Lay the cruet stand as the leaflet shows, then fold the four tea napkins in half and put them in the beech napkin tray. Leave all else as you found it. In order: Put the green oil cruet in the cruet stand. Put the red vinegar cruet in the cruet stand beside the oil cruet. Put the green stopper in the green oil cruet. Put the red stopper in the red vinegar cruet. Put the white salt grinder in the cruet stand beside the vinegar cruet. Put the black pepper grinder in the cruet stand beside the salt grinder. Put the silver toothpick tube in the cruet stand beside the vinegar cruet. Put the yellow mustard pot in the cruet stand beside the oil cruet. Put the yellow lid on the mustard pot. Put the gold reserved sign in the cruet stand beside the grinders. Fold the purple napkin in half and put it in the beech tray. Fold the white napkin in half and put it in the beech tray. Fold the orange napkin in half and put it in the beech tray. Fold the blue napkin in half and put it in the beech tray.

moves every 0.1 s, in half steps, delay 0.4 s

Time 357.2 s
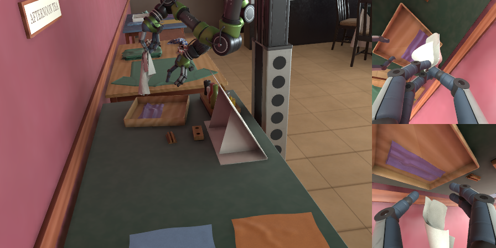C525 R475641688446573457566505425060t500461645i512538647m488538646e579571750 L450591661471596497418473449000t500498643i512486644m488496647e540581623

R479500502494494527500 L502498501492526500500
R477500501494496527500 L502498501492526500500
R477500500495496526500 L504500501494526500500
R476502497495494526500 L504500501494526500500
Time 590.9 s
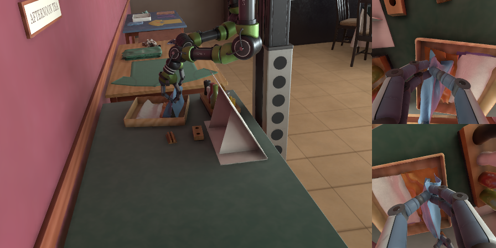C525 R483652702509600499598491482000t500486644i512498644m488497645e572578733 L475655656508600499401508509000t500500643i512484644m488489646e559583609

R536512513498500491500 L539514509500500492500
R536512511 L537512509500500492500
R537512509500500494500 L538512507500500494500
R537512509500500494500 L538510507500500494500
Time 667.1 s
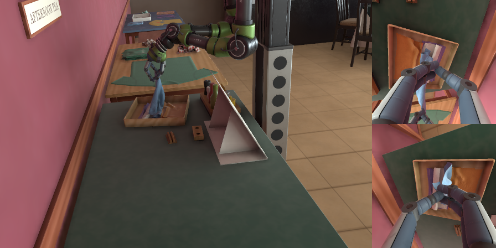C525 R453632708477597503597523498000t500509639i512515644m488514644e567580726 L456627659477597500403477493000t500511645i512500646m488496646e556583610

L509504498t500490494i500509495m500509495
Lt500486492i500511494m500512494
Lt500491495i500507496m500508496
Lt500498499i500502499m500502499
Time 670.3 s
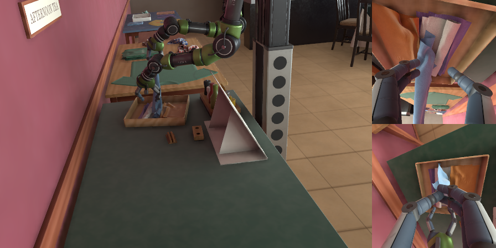C525 R451624708479598504597521490000t500509639i512515644m488514644e563581725 L445655669502591542400500504054t500536645i512465646m488465647e540581616

R502498499
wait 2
R502494499 L504494493t500503500i500497500m500497499
R502488499 L505488483498500499500
R503480497 L510478467494500498500m500498500
R504474495 L511472457492498498500
R503470490 L514466446490498497500
R503466488 L516464440490498499500
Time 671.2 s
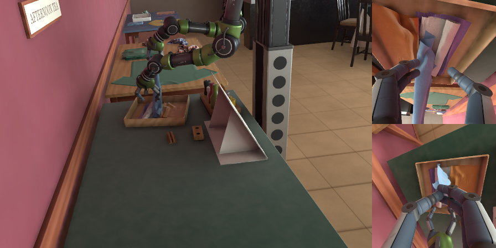C525 R451623708479598504597521490000t500509639i512515644m488514644e563581725 L445655669502591542400500504057t500538645i512464646m488464647e540581616

R504462487 L517464436488498499500
R505462485 L521466437487496496500
R506460481 L520470439487496496500
R506462479499500502500 L523476438487496496500
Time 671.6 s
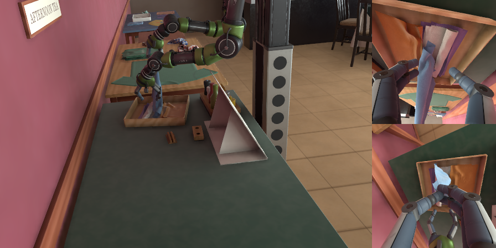C525 R451620707479598504597521490000t500509639i512515644m488514644e562581725 L446652663503592539400502503060t500539645i512462646m488462647e543582615

R507458475497498503500 L523478438485496495500
R508458471 L525480436485496495500
R510456465496496505500 L526482439483496495500
R514456460496496505500 L528484440483496495500
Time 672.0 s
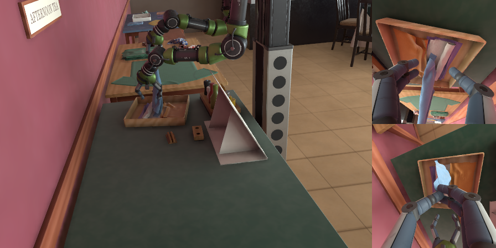C525 R451614704479598504597522490000t500509639i512515644m488514644e561581726 L449646652503595532400503501060t500539645i512462646m488462647e549583612

R515456456496496507500 L530486442483496495500
R516458455496496507500 L529488444482496497500
R516460455496496507500 L528492448482496497500
R516464455496496505500 L527496452485496495500
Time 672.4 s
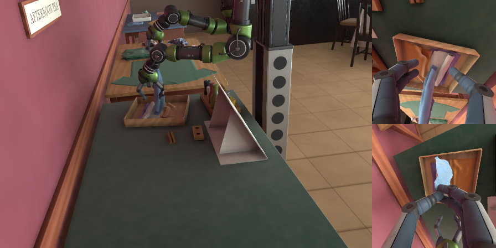C525 R452607700477597503597524491000t500509639i512515644m488514644e560581726 L453643642505597524400506498060t500539645i512462646m488462647e553583611

R516464455496496505500 L525500457485496495500
R518466453497496503500 L523502459487496496500
R518468453499496504500 L521504463487496496500
R520470454499496504500 L521506464488498497500
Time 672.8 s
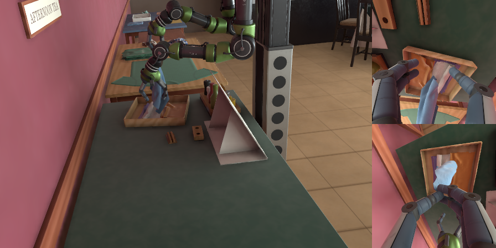C525 R454601693473596500596527492000t500509639i512515644m488514644e559582728 L457641633507599515400507496060t500539645i512462646m488462647e557583610

R519474456 L519508470488498497500
R519476458497498503500 L518508474490498499500
R517480465 L516508480490498499500
R512486472 L513506485
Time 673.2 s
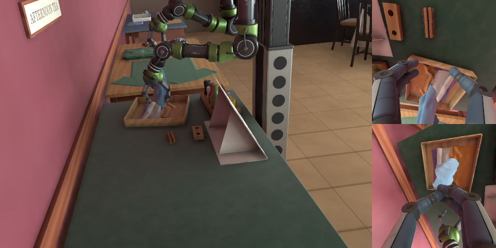C525 R457595685471596498595529494000t500509639i512515644m488514644e556582728 L461642626509599508401509493060t500539645i512462646m488462647e559583610

R509490484 L509504492
hold
hold
hold
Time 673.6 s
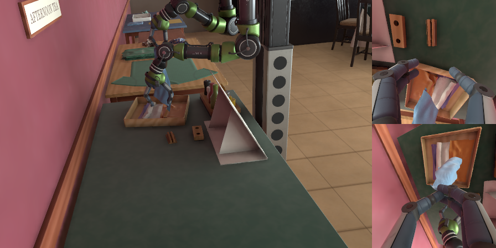C525 R459592679469595497595531495000t500509639i512515644m488514644e554582728 L463643622510599503401510491060t500539645i512462646m488462647e560583610

hold
hold
hold
hold
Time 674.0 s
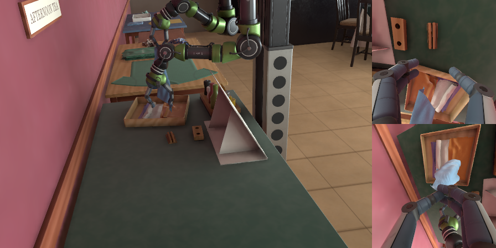C525 R460591677469595497595531495000t500509639i512515644m488514644e553582727 L464644621510599502401510491060t500539645i512462646m488462647e561583610

hold
hold
hold
hold
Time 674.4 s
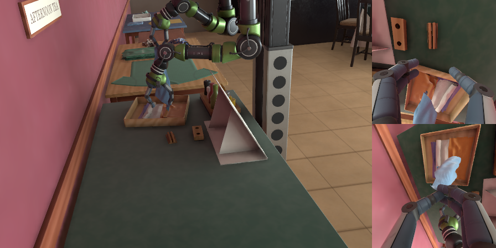C525 R460591677469595497595531495000t500509639i512515644m488514644e553582727 L464644621510599502401510491060t500539645i512462646m488462647e561583610

hold
hold
hold
hold
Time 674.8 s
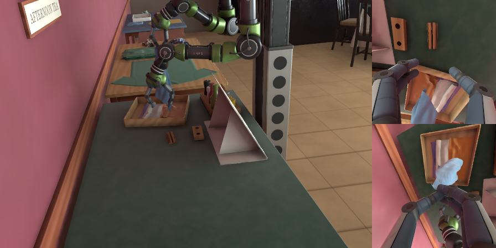C525 R460591677469595497595531495000t500509639i512515644m488514644e553582727 L464644621510599502401510491060t500539645i512462646m488462647e561583610

hold
hold
hold
hold
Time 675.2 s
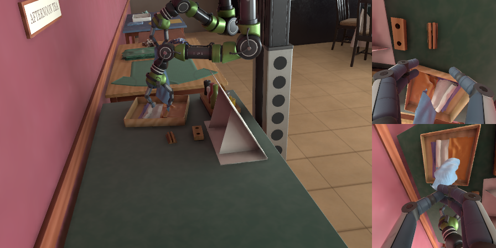C525 R460591677469595497595531495000t500509639i512515644m488514644e553582727 L464644621510599502401510491060t500539645i512462646m488462647e561583610

hold
hold
hold
hold
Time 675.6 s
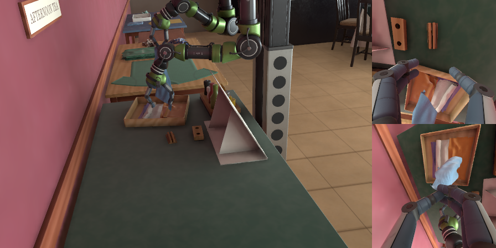C525 R460591677469595497595531495000t500509639i512515644m488514644e553582727 L464644621510599502401510491060t500539645i512462646m488462647e561583610

hold
hold
hold
hold
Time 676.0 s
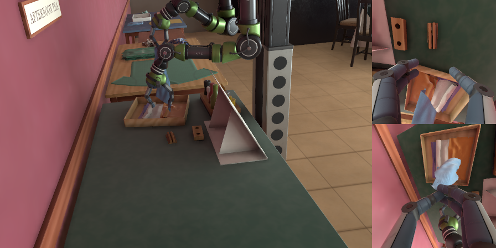C525 R460591677469595497595531495000t500509639i512515644m488514644e553582727 L464644621510599502401510491060t500539645i512462646m488462647e561583610

hold
hold
hold
hold
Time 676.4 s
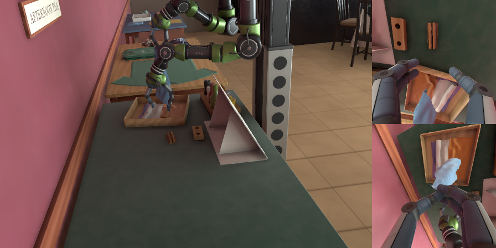C525 R460591677469595497595531495000t500509639i512515644m488514644e553582727 L464644621510599502401510491060t500539645i512462646m488462647e561583610

hold
hold
hold
hold
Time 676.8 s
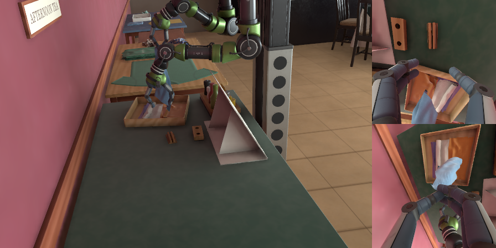C525 R460591677469595497595531495000t500509639i512515644m488514644e553582727 L464644621510599502401510491060t500539645i512462646m488462647e561583610

hold
hold
hold
hold
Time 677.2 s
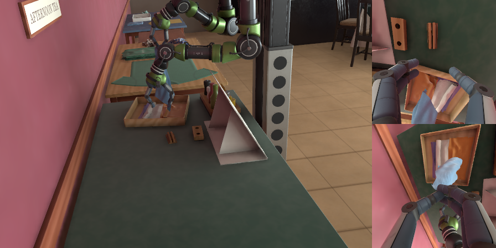C525 R460591677469595497595531495000t500509639i512515644m488514644e553582727 L464644621510599502401510491060t500539645i512462646m488462647e561583610

hold
hold
hold
hold
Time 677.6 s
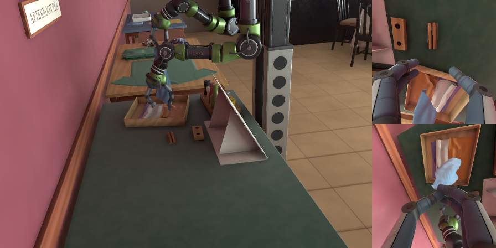C525 R460591677469595497595531495000t500509639i512515644m488514644e553582727 L464644621510599502401510491060t500539645i512462646m488462647e561583610

hold
hold
hold
hold
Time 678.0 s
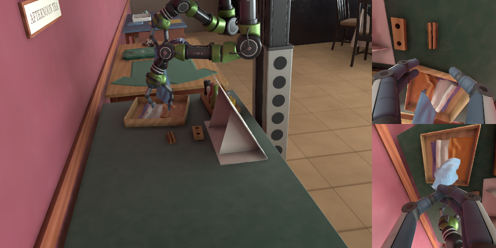C525 R460591677469595497595531495000t500509639i512515644m488514644e553582727 L464644621510599502401510491060t500539645i512462646m488462647e561583610

hold
hold
hold
hold
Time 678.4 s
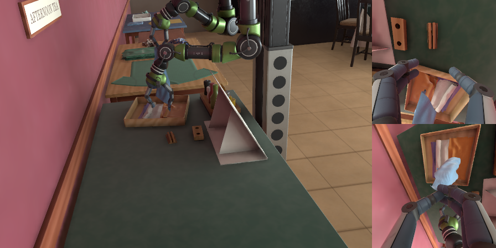C525 R460591677469595497595531495000t500509639i512515644m488514644e553582727 L464644621510599502401510491060t500539645i512462646m488462647e561583610

hold
hold
hold
hold
hold
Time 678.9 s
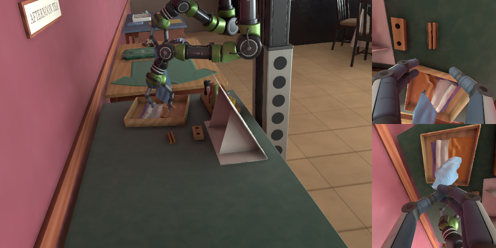C525 R460591677469595497595531495000t500509639i512515644m488514644e553582727 L464644621510599502401510491060t500539645i512462646m488462647e561583610

hold
hold
hold
hold
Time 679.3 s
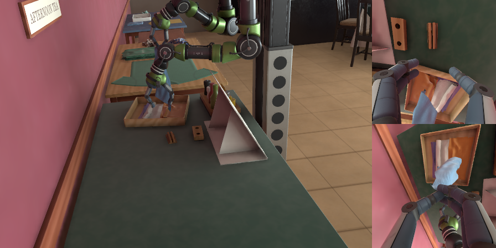C525 R460591677469595497595531495000t500509639i512515644m488514644e553582727 L464644621510599502401510491060t500539645i512462646m488462647e561583610

hold
hold
hold
hold
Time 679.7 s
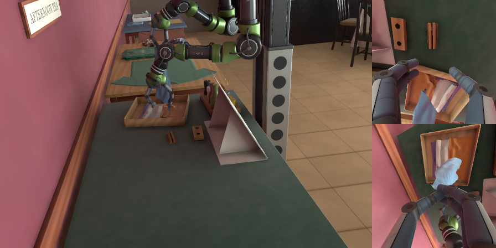C525 R460591677469595497595531495000t500509639i512515644m488514644e553582727 L464644621510599502401510491060t500539645i512462646m488462647e561583610

hold
hold
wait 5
B500501500
B500505500
